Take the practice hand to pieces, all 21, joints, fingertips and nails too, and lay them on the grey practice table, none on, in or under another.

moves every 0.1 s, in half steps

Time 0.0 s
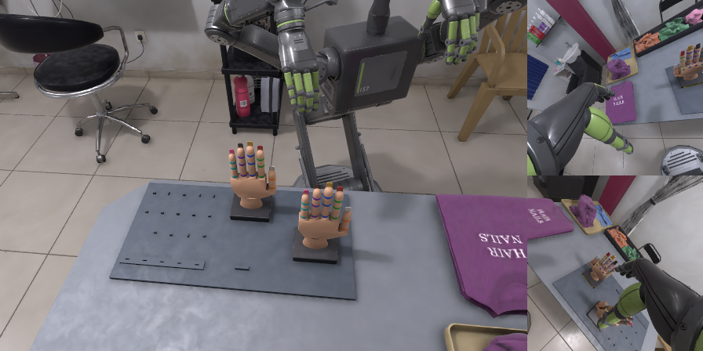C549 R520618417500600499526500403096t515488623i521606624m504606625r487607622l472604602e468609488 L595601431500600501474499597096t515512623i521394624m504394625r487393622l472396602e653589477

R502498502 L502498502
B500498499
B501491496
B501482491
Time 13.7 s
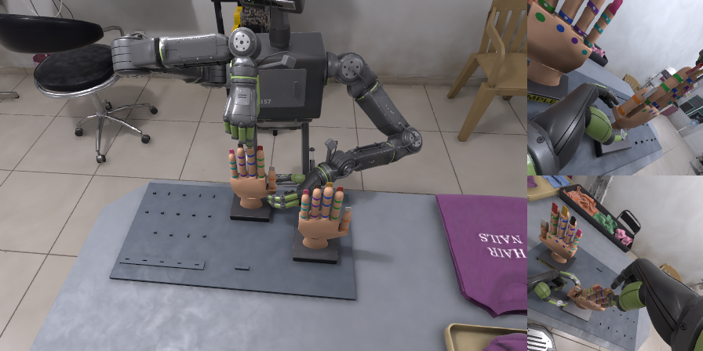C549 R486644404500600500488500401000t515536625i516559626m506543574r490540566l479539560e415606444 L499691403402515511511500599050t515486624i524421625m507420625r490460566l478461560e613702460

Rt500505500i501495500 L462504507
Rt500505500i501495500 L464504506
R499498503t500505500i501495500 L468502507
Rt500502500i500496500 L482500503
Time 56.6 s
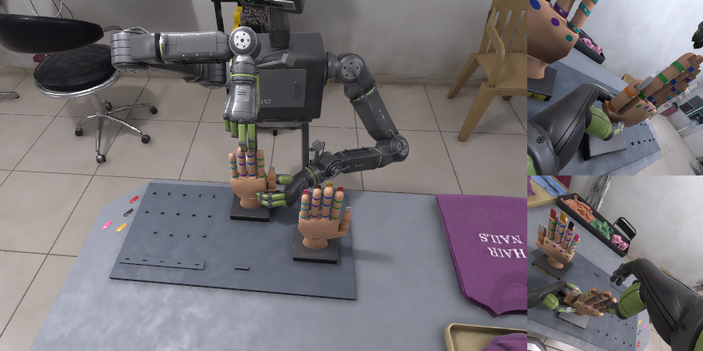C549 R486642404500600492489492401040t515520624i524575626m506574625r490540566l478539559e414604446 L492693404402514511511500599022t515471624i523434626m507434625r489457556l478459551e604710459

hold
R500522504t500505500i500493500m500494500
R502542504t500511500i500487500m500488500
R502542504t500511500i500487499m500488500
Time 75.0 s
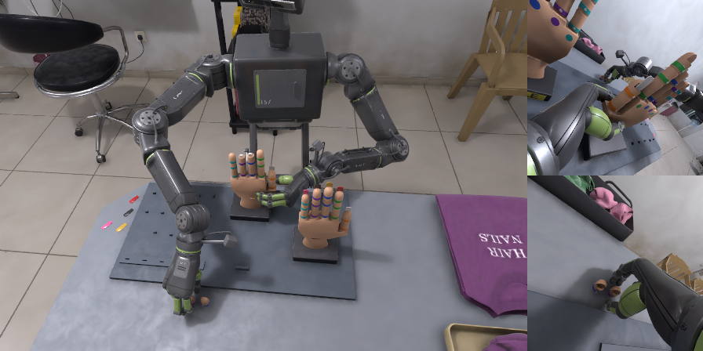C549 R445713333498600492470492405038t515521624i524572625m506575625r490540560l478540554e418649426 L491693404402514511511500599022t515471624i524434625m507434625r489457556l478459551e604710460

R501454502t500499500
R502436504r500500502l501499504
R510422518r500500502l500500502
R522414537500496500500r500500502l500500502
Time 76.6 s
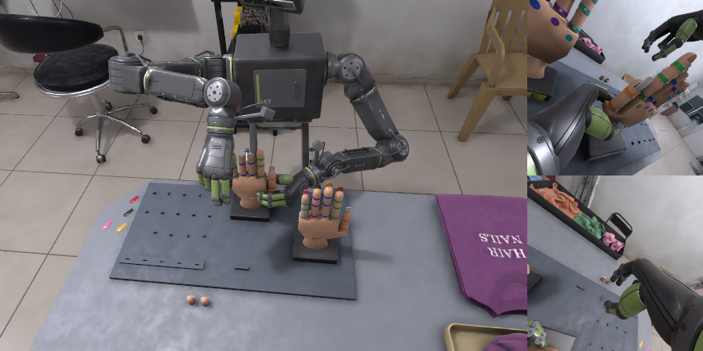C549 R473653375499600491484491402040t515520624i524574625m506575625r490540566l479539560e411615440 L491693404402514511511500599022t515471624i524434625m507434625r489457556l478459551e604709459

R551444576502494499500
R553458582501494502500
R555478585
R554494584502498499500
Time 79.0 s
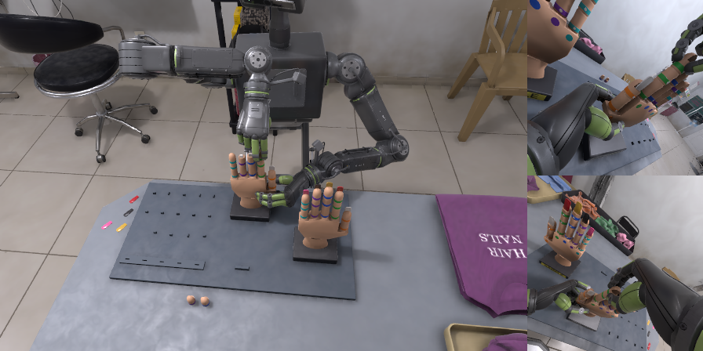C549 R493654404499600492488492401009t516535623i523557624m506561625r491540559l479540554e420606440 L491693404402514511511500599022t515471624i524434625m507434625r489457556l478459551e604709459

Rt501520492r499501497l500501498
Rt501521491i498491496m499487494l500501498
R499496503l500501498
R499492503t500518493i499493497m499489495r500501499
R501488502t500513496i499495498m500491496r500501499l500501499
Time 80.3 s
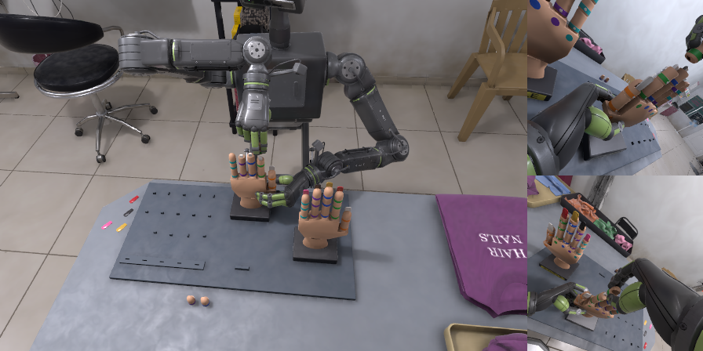C549 R493648404499600492488492401009t515534623i523557624m507561625r490543556l478542551e420604442 L491693404402514511511500599022t515471624i524434625m507434625r489457556l478459551e604709459

Rt500513496
Rt500514495
Rm499490496
R497498499
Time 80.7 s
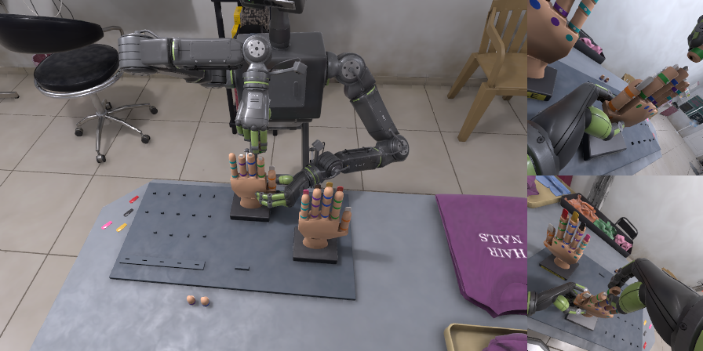C549 R493647404499600492489492401009t515534623i523557624m506561625r490543556l478542551e420604442 L491693404402514511511500599022t515471624i524434625m507434625r489457556l478459551e604709459

R488496486t500515495i500496498
R474494468502502499500
R456492447504504498500
R442492429504506500500
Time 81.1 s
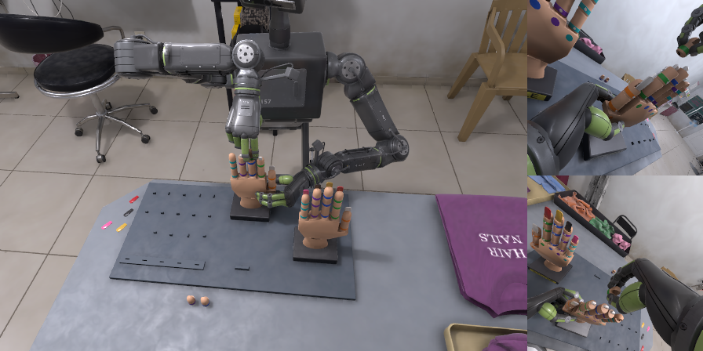C549 R486646395499600494487494401009t515535623i524556624m506561625r490543556l478542551e417607442 L491693404402514511511500599022t515471624i524434625m507434625r489457556l478459551e604709459

R432498420504506500500
R431506418504506498500t500516494i499496499m500488495e474526500
R432520420502506499500t501519493i498494498m500487494
R435532421500508500500t501522491i498493498m500486493
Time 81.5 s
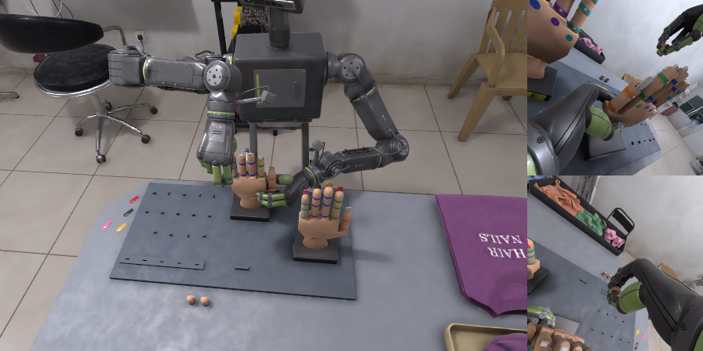C549 R471650377499600497482497402008t515535623i523556624m506560625r490543556l478542551e411613442 L491693404402514511511500599022t515471624i524434625m507434625r489457556l478459551e604709459

R439548426498508501500t501523491m499485493
R443558430498508501500t501522491m499486493
R446566433496508500500t501521491
R448570437496508500500t501519493i499494498m500487494
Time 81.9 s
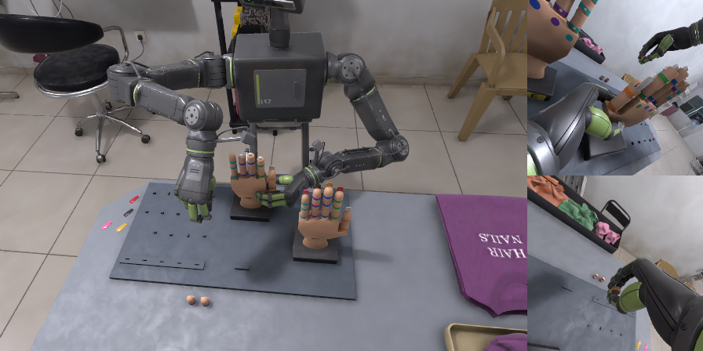C549 R458663362499600496476496403008t515536623i523556624m505561625r490543556l478542551e408622439 L491693404402514511511500599022t515471624i524434625m507434625r489457556l478459551e604709460

R449572439496508500500t500517493i499495498m500488494
R451572438496508502500t500516494
R450572436496508502500t500515494i499496498
R452572437496508500500m500489495
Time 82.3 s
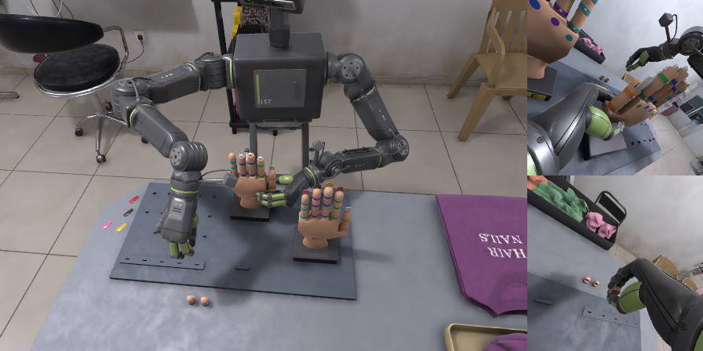C549 R447679348498600495470495405008t515535623i523556624m505560625r490543556l478542551e408631435 L491693404402514511511500599022t515471624i524434625m507434625r489457556l478459551e604709460

R452572437496508500500
R454574441496506500500t500518493m500488494
R461584449496506500500t500520492i499494498m500487493
R471590462m500486493
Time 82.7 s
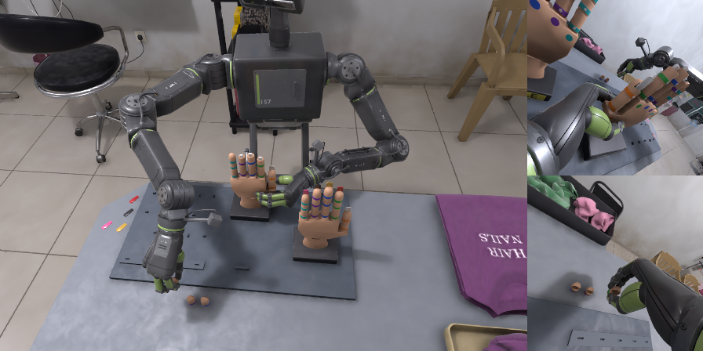C549 R437697336498600494466493406008t515535623i523556624m505560625r490543556l478542551e411640431 L491693404402514511511500599022t515471624i524434625m507434625r489457556l478459551e604709460

R487586479498502501500
R497574493t500521492
R503552501t500517493i499496498m500488494e508518494
R503534503t499513496i500499500m500490496
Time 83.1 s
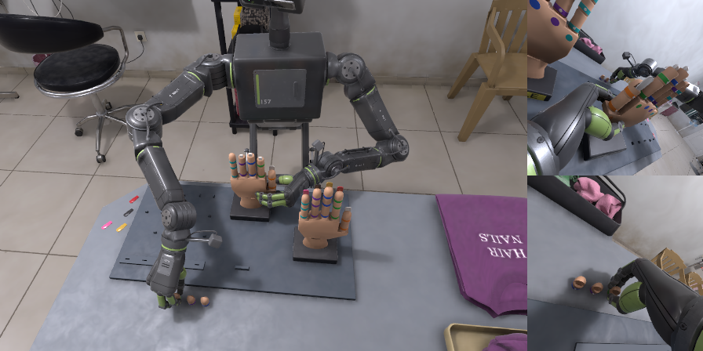C549 R435711334497600493465493407008t515535623i523556624m506560625r490543556l478542551e414648428 L491693404402514511511500599022t515471624i524434625m507434625r489457556l478459551e604709460

R503514501
R501504502
Rt499512496
Rt499511496
hold
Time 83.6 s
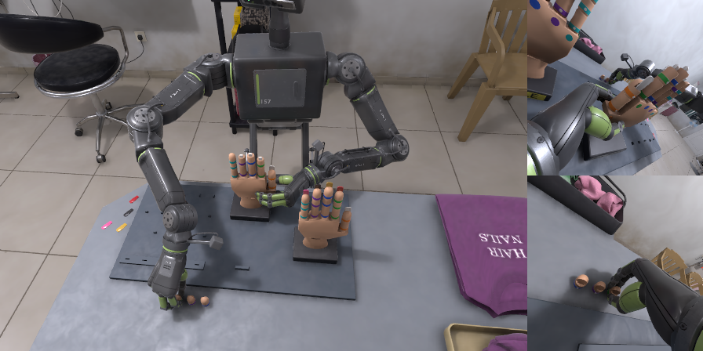C549 R436713334497600493465492407009t515535623i524557625m506561625r490543556l478542551e414648428 L491693404402514511511500599022t515471624i524434625m507434625r489457556l478459551e604709460

Rt499510496i499499499m500490495
R501496502t499511496
hold
R501496502t500516495i500497500m499489495
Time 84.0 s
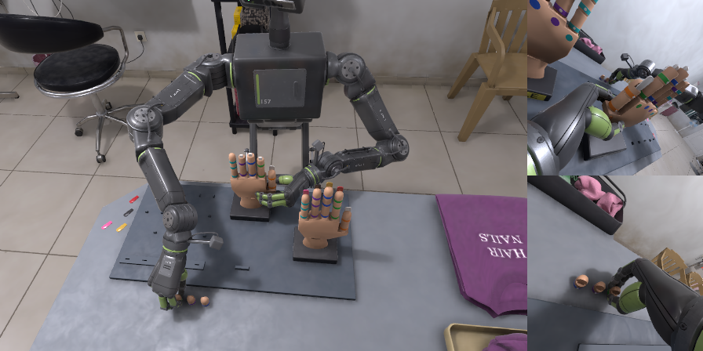C549 R436713334497600493465492407010t515534623i523557624m507560625r490543556l478542551e414648428 L491693404402514511511500599022t515471624i524434625m507434625r489457556l478459551e604709460

Rt501518493i500496499m499488494
hold
Rt500517494
Rt500508497i499498499m500494497
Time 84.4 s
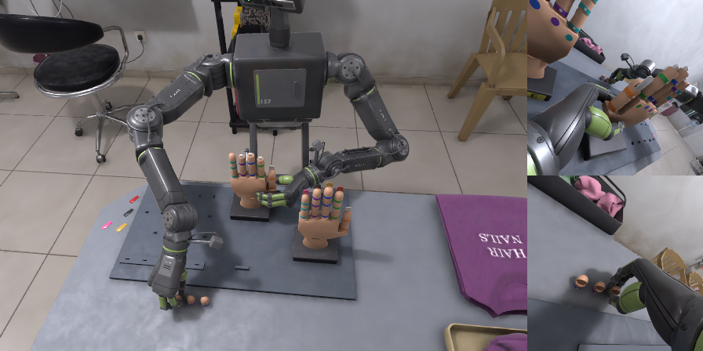C549 R436713334497600493465492407009t515535623i524556624m506561625r490543556l478542551e414648428 L491693404402514511511500599022t515471624i524434625m507434625r489457556l478459551e604709460

R501498502t500499500i500500501m500499500
R501500502t500498500i500502500m500502500
Rt500496500i500504500m500504500
R501498502t500490500i501514500m500511500r500499502l500499501
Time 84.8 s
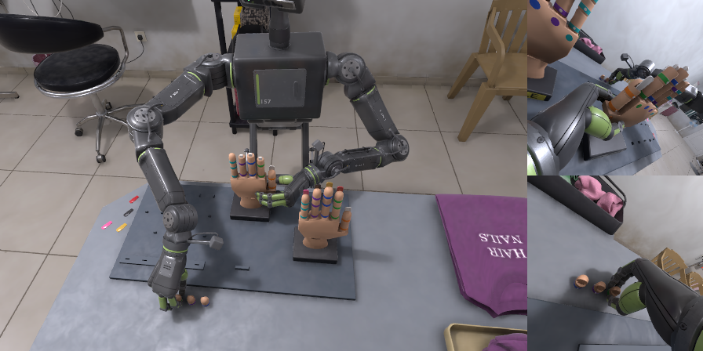C549 R436713334497600493465492407016t515531623i524559624m506564625r490543556l478542551e414649428 L491693404402514511511500599022t515471624i524434625m507434625r489457556l478459551e604709460

Rt500487501i500515501m500512500r500496504l501497503
R501488502t500491501m500507500r500499505l500499504
R501474502r500499503l500499503
R502452504r500501504l500501504
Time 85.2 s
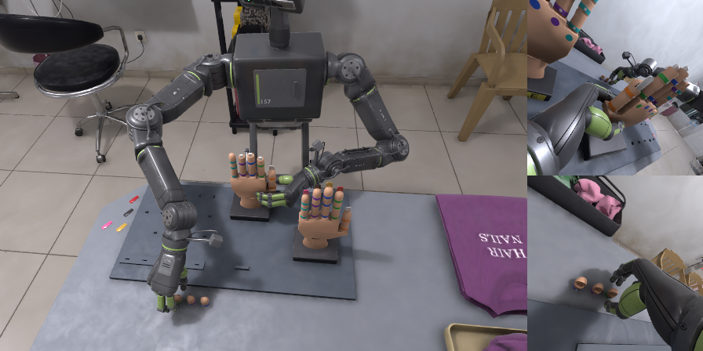C549 R436709334497600493465492407038t515520624i524573625m506573625r490541561l478540555e414647428 L491693404402514511511500599022t515471624i524434625m507434625r489457556l478459551e604709460

R501432508r500500504l501499504
R509416522500498500500l501499504
R520410544500496500500r500500502
R530412561500492500500
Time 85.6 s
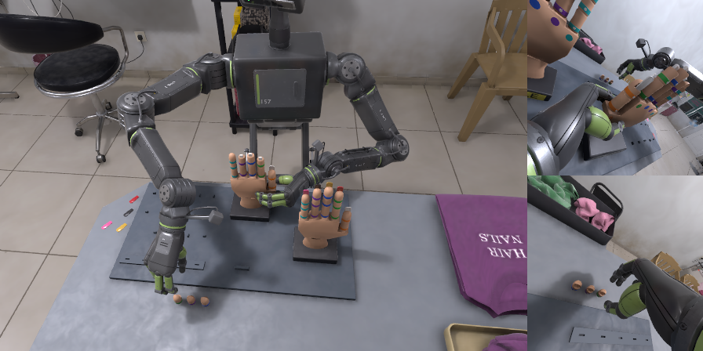C549 R439692340498600492467492406038t515520624i524573625m506573625r490541565l479539559e410639432 L491693404402514511511500599022t515471624i524434625m507434625r489457556l478459551e604709460

R536418572500490500500r500499501
R538422577500490500500
R539422579503490501500r500499501
R540422576503490501500
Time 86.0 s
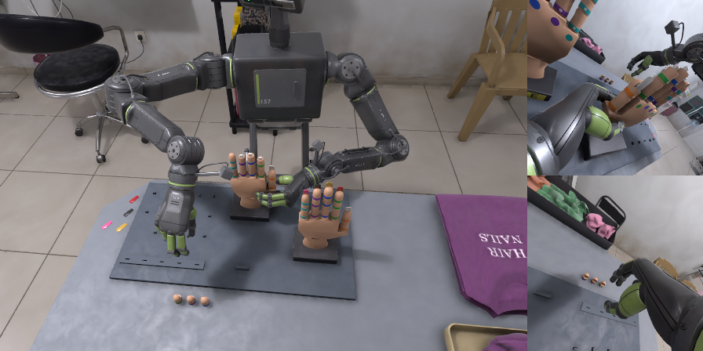C549 R447675356498600492474491404038t515520624i524573625m506573625r490540566l479539560e403631439 L491693404402514511511500599022t515471624i524434625m507434625r489457556l478459551e604709460

R540422576502492499500
R538422577502492499500
R538424577502490499500
R541424578503490501500
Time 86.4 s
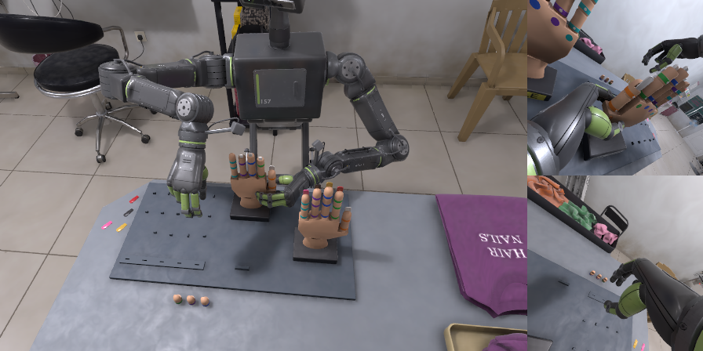C549 R456659372499600492481492402038t515520624i524573625m506573625r490540566l479539560e400623445 L491693404402514511511500599022t515471624i524434625m507434625r489457556l478459551e604709460

R542426580503490501500e502458525
R543436584500490500500e504458524
R546450591500492500500
R548468595
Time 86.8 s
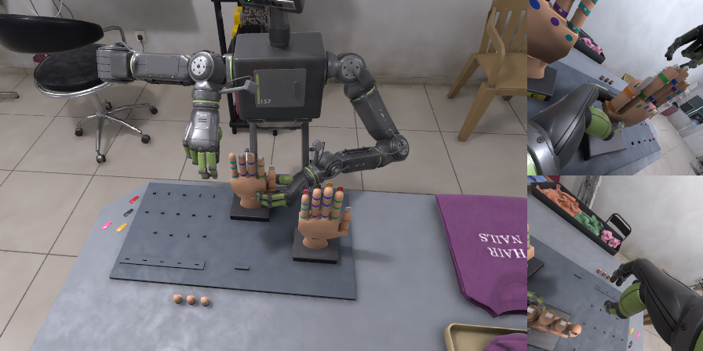C549 R465647390499600491487491401038t515520624i524573625m506573625r490540566l479539560e400615450 L491693404402514511511500599022t515471624i524434625m507434625r489457556l478459551e604709460

R550488594503496501500
R543502582
R532508561502498499500 Lt501472489i497518494m499516493
R520508537
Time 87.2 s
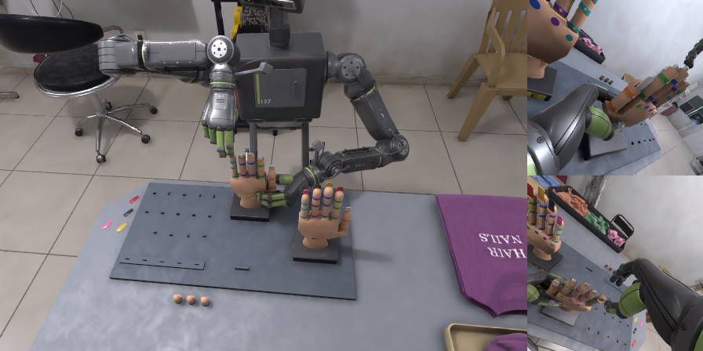C549 R473647405499600491489491401038t515520624i524573625m506573625r490540566l479539560e403611451 L491693404402514511511500599022t515471624i524434625m507434625r489457556l478459551e604709459

hold
hold
R501498502
hold
